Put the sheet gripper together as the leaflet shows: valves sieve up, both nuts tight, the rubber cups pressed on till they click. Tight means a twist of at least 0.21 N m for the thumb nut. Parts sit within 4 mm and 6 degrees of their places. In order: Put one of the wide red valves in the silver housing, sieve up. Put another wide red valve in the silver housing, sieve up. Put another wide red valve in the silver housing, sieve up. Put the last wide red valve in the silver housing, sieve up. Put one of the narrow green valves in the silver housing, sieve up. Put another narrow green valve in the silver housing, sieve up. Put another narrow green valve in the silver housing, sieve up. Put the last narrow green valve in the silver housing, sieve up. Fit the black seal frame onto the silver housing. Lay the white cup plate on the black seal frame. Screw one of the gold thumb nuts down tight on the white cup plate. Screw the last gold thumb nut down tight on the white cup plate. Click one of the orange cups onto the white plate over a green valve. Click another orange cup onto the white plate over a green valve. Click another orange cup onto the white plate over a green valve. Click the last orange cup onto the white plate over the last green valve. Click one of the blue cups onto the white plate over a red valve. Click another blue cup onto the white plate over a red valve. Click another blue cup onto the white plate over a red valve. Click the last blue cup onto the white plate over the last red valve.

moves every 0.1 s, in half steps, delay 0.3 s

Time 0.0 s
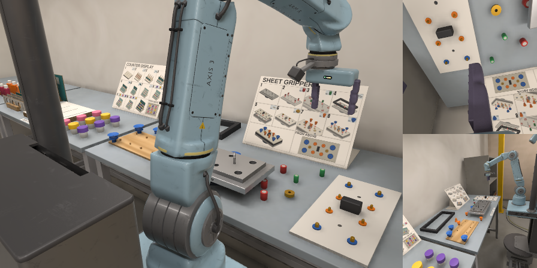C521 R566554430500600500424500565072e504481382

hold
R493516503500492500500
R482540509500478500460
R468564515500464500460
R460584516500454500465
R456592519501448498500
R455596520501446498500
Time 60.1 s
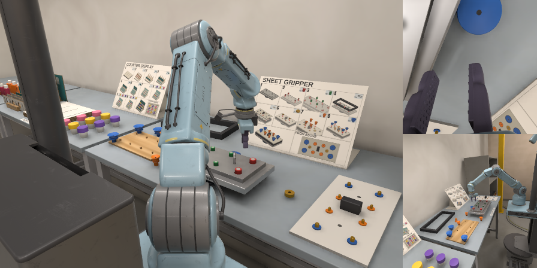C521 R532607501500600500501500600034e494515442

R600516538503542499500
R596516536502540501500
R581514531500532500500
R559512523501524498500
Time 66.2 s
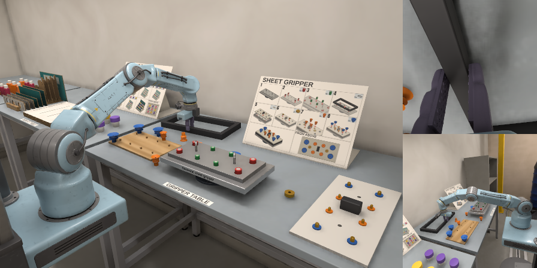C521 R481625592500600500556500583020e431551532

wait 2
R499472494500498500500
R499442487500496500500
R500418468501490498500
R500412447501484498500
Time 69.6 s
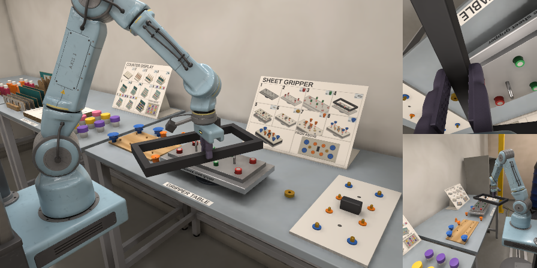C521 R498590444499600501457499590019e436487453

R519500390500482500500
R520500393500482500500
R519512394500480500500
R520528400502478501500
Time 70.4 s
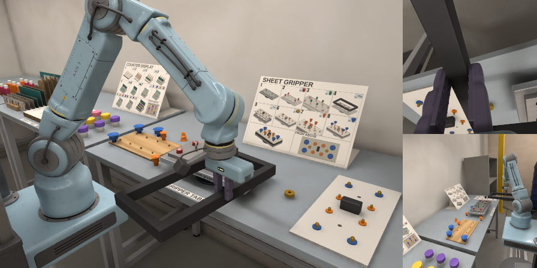C521 R506594396499600501431499572019e452495433

R502584501
R501560506
R498532506501500503500
R499510504
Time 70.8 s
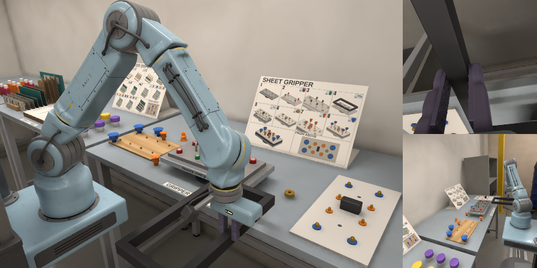C521 R508611388500600501424499565019e463505424

hold
hold
R507504514502498501500
R516508530503498502500
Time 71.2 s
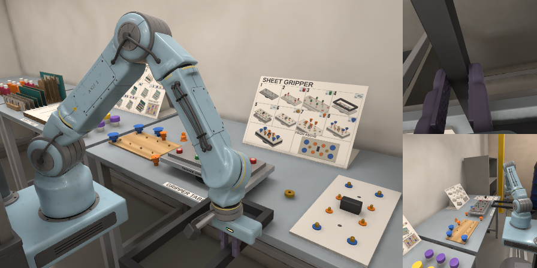C521 R508623389499600500424499565019e467509422

R525506541502498504500
R531500543
R536498544
R537500545
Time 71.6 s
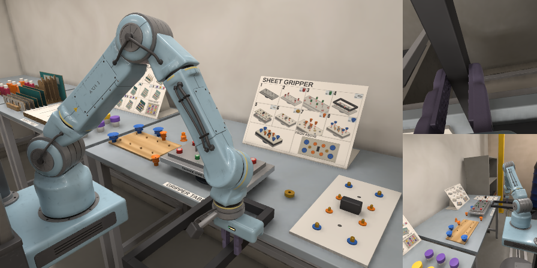C521 R510624392499600501423498564019e469510423

R539498546e515512535
R538498547e516512537
R538498547e514514533
R538500547
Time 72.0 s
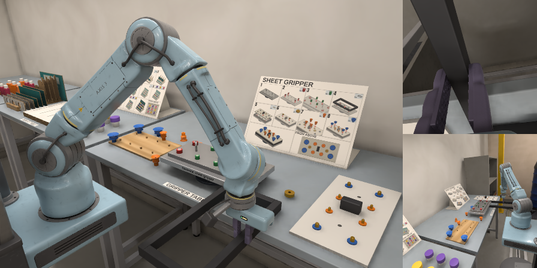C521 R517624401498600501423498564019e472512430

R538498547
R538496547
R538498547
R538500547
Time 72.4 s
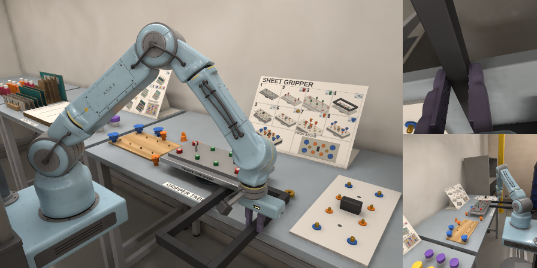C521 R526624411498600501423498564019e475515437

R538498547
R538498547
R538498547503500499500
R538498547
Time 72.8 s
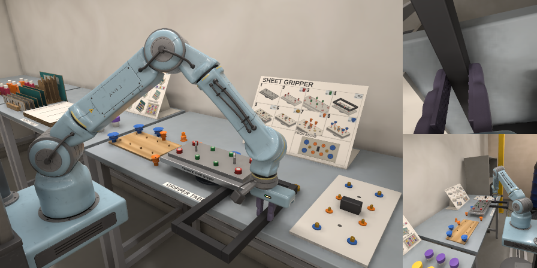C521 R533624420498600501423498564019e478519443

R534500542
R530498537
R519498522
hold
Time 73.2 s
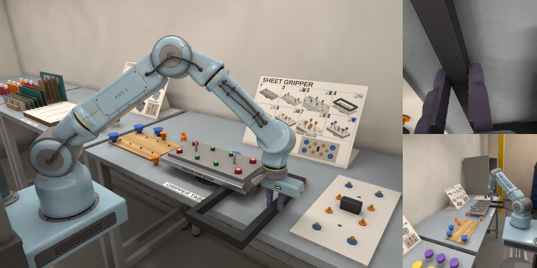C521 R543624431498600501423498564019e481523448

hold
hold
R483498482
R468498461
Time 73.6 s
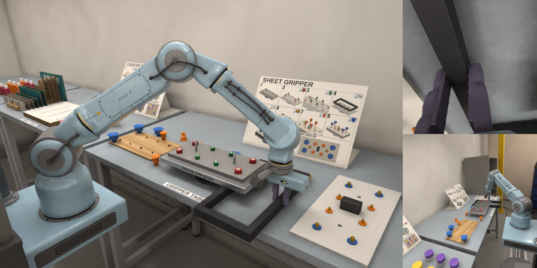C521 R547624437498600501423498564019e483526451

R453498441e484474477
R444498433e481470470
R438498427e479468459
R438498424e480470455
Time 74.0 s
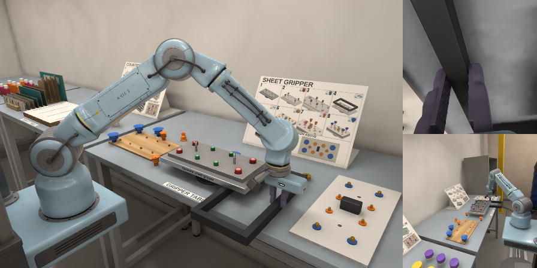C521 R544624433498600501423498563019e481524449

R438498427e481472453
R438498427e479474452
R440498425e479478452
R440498425e478482451
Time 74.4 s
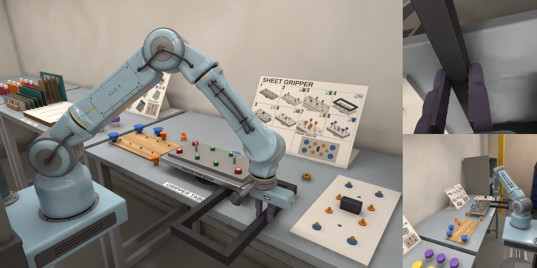C521 R531624417499600502423498563019e477517441

R437498426e477482448
R441498431e478484451
R453498441e482488459
R463494455e483490472
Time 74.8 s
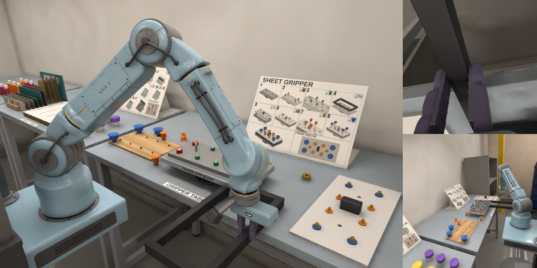C521 R517624401499600502423498563019e472512430

R478470475499500502500e478482490
R490444490499502502500
R497420501501510503500
R500408507502520501500
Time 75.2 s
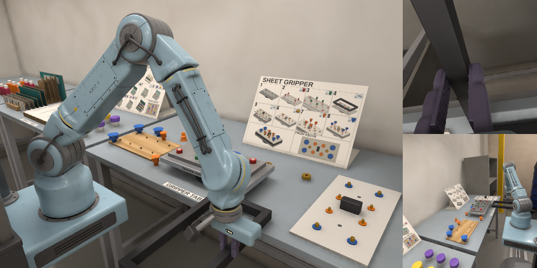C521 R507624389499600502423498563019e468509421

R499410526502530501500
R496420541502536501500
R495440550500536500500
R493458553500536500500
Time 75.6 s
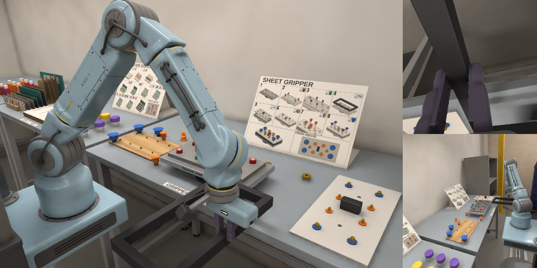C521 R505608388498600501428498569019e460502425

R492472562502538501500
R491478571502538501500
R487484580502536501500
R486490585502534501500
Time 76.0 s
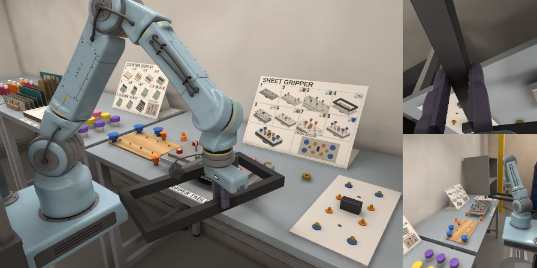C521 R504595398499600501451499587019e452494435

R487496583502536501500
R487498583502538501500
R487498583502536501500
R487498583502534501500e476494546
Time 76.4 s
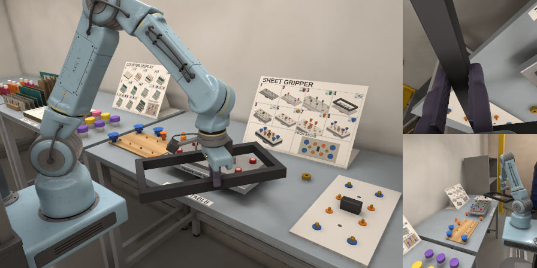C521 R502591412499600501474499597019e445491445

R486498582502534501500
R487498583503536499500
R487496580503536499500
R487496583502536501500
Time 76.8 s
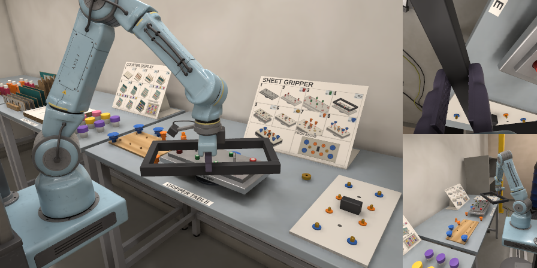C521 R500591430499600501503499600019e440489455

R487498583502536501500
R487500580503536499500
R487502573503536499500
R488508564502534501500
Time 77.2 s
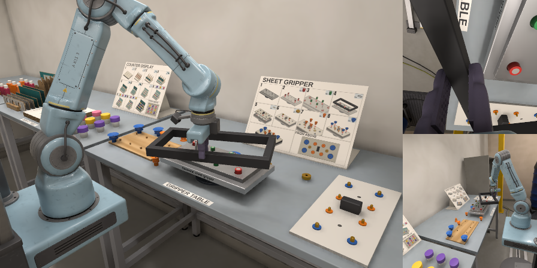C521 R497591450500600501535499594019e435489464

R492530550502524501500
R495552535501512498500
R498560518
R498554506
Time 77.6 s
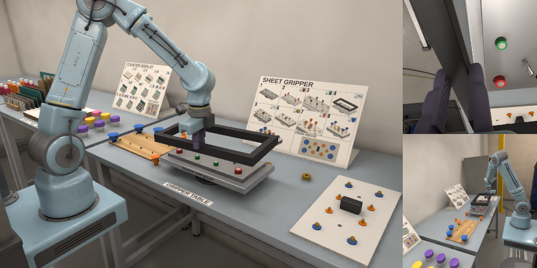C521 R494592466500600501560499580019e431490473

R500532500
hold
hold
hold
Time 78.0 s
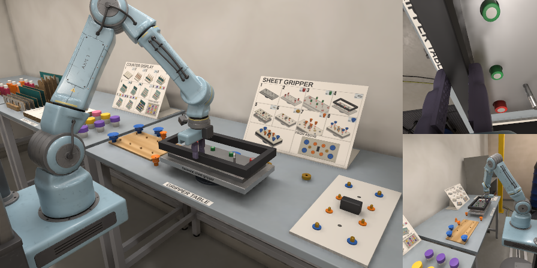C521 R493604471500600501564499577019e437495479

hold
R500498500501502498500
R499500502
R497502505500502500500
R496504507500502500500
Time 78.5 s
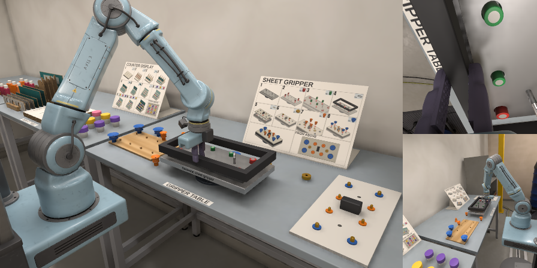C521 R493605471500600501564499577019e438495480

R498504503
R500506500
R500508500
R500508500
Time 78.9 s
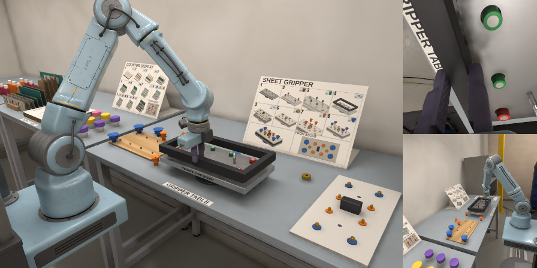C521 R493606472500600501565499576019e437496481

R500508500
R500510500
R500510500
R500508500
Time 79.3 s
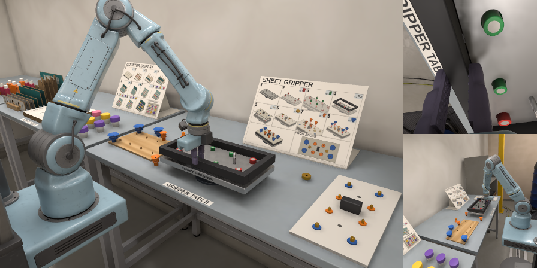C521 R493608472500600501565499576019e439497481

R500506500
R500504500
hold
hold
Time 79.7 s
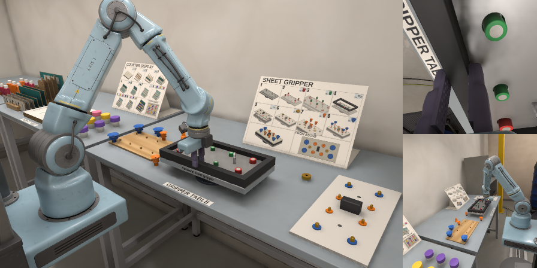C521 R493610472500600501565499576019e440498482

R500498500
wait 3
R500500500500500500511
hold
hold
R500500500
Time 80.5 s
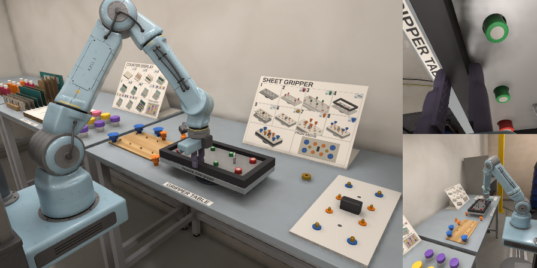C521 R493611472500600501565499576019e441498481

hold
R503498502
R505490503
R506468502
R514450497500500500507
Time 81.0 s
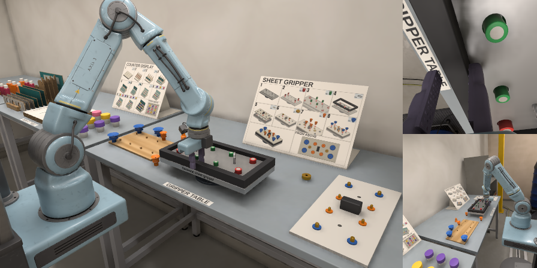C521 R493611472500600501565499576031e441498482

R543446490
R573456484
R594472479
R598488477
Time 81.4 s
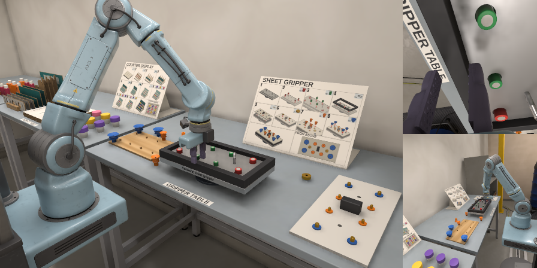C521 R495604472500600501565499576033e438496480

R599500478
R601506476
R601508476
R599510478
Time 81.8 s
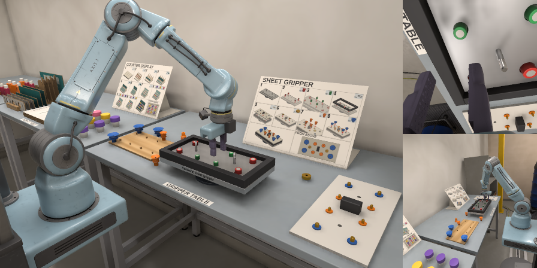C521 R513598468500600501565500576038e447500479

R599512478
R599514478
R599518478
R597526479
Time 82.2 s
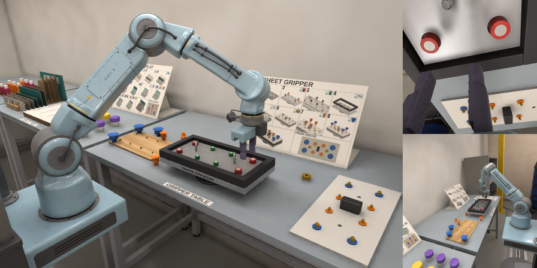C521 R532599463499600501565500576038e464512476

R591540480
R577552482
R550556490
R525550495
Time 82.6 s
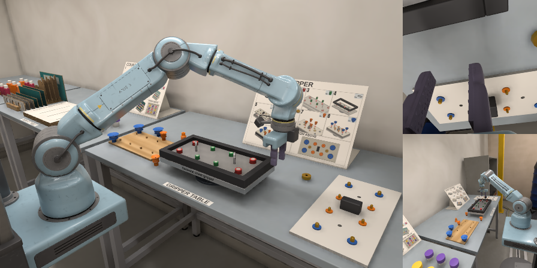C521 R556603458499600501565500576038e480529470

R510528500
R503508499
R500500500498500499500
R499500502
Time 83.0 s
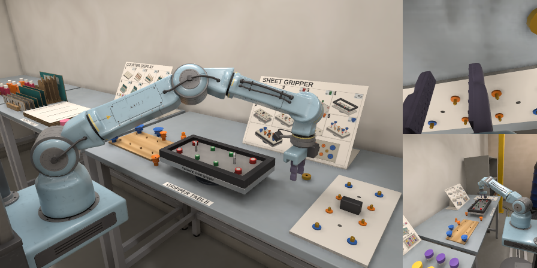C521 R568614455499600501565500576038e490544464

B500499500
B500491500
B501477500
B501462500
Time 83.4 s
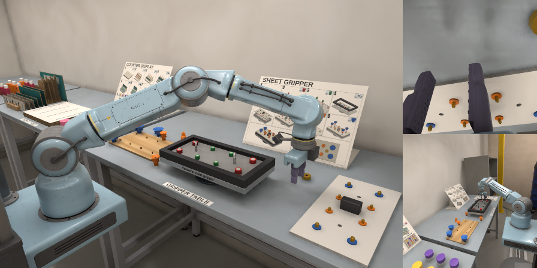C521 R568615455500600500565500576038e490545464

B500451500
B500446500
B501445500
B501451500
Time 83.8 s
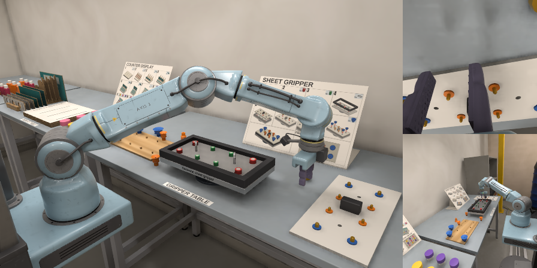C521 R575615449500600500565500576038e497545458

B500461500
B500474500
B500488500
hold
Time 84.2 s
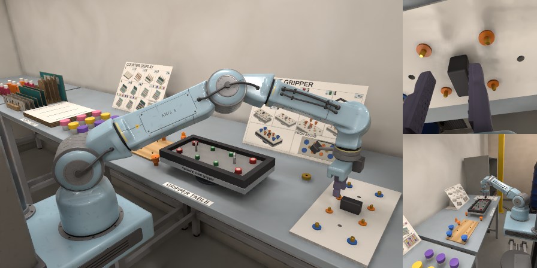C521 R593616434500600500565500576038e514545443

hold
hold
hold
hold
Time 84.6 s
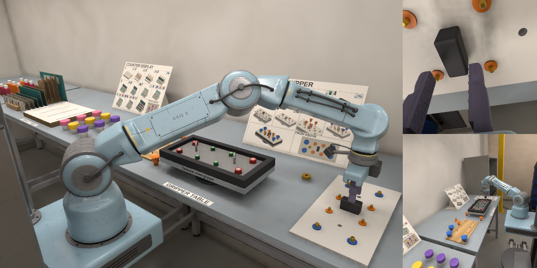C521 R598615429500600500565500576038e520545438

R499518502
R497538501
R496546499
R495540497
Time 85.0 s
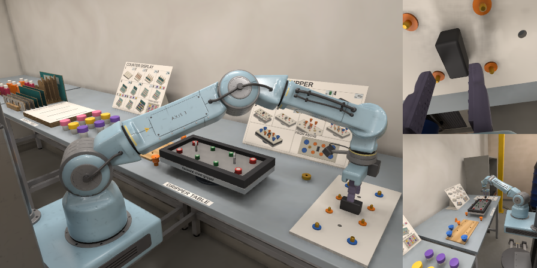C521 R598616430500600500565500576038e519545439

R496524495
R496508495
R498500496
hold
